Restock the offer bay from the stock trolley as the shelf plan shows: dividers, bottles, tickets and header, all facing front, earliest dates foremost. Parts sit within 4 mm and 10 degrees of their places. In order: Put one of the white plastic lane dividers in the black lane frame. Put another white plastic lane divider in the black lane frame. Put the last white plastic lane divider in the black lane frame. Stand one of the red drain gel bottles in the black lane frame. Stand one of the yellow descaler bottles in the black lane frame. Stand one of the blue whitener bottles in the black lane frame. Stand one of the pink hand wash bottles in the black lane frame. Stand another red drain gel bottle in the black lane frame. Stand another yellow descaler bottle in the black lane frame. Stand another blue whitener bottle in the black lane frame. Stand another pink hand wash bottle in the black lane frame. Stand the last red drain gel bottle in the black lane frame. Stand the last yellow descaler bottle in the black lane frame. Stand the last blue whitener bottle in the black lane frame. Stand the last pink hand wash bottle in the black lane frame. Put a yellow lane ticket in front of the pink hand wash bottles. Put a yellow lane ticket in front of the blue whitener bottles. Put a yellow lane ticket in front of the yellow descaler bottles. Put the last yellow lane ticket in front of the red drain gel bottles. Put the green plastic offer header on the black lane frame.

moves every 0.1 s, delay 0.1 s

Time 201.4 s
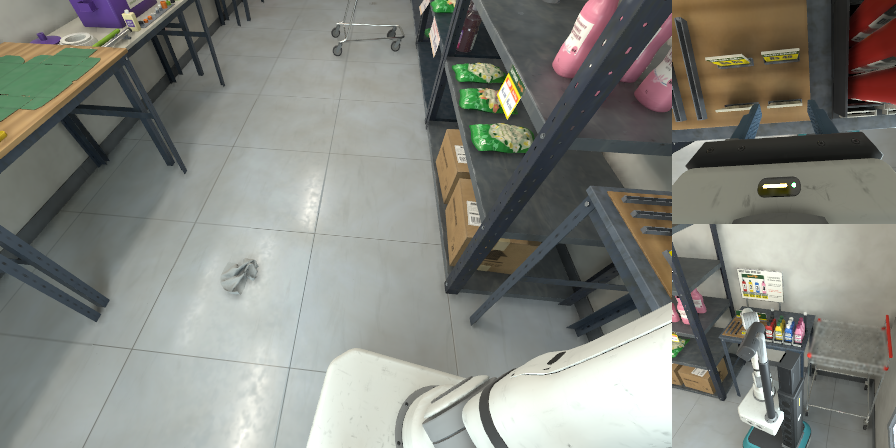C552 R665615306537593491487496401066e574517269

R500517500
R500520499
R500516499
R500510499
hold
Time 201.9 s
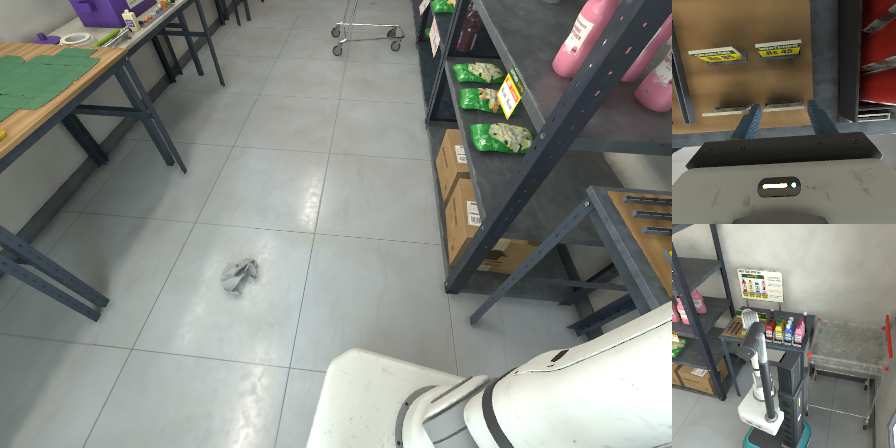C552 R665623306537593491487496401066e577519271

hold
hold
R500500500500500500482
hold
hold
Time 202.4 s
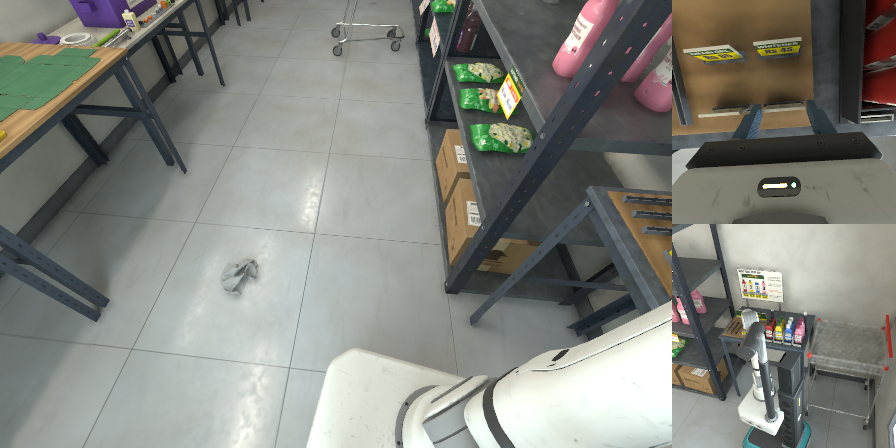C552 R665624306537593491486496401055e577519271

hold
hold
R500500500500500500493
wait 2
R500493500
R499484499
R493473493
R485468484
